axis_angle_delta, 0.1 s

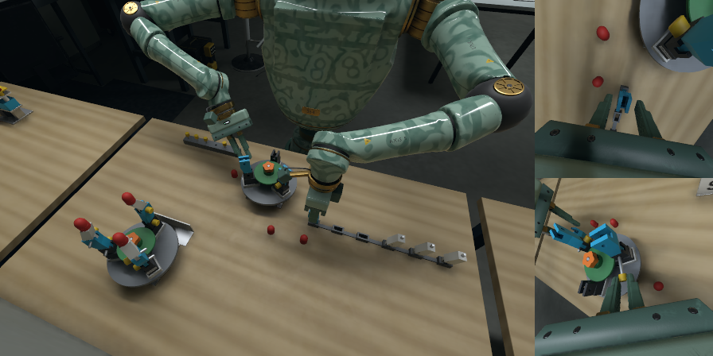R 394 -130 99, 35 53 -77, 48 -81 -34, 12. L 482 101 71, 0 0 -100, -100 -2 0, 40. Base. Camera 825 109 615, -58 -23 -79, -35 94 -2

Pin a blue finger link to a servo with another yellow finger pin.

right position: 0.6 0.2 0.0; rotation: -0.81 0.59 0.00 0.3; gripper: 0.0
left position: 0.0 0.1 -0.4
base: 0.0 0.0 0.0
